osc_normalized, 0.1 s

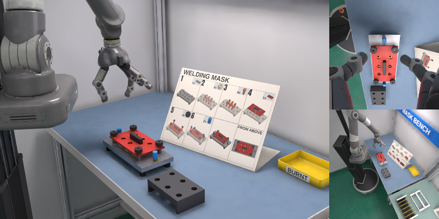R 274 295 215, 0 0 -100, 87 49 0, 69, tips 0 -47 176, 30 123 159, 0 45 178, -30 124 157. Base. Camera 397 -1122 685, 4 93 -36, 100 -5 -3

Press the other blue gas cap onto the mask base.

done
